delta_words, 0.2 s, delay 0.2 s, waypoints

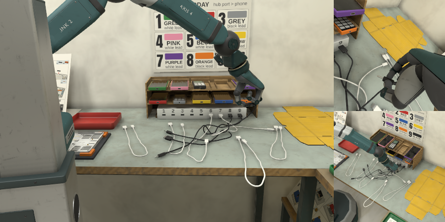R 260 263 894, -13 99 10, 98 12 13, 0, tips 18 36 106, 19 55 108, 7 45 63. Base. Camera 1178, -1 29 96, 100 3 0

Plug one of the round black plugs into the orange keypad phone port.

R right 9 down 3 away 16 tipaway 5 cw 6 tipright 3 open 1t503520487i504481486m500500500 B500500500
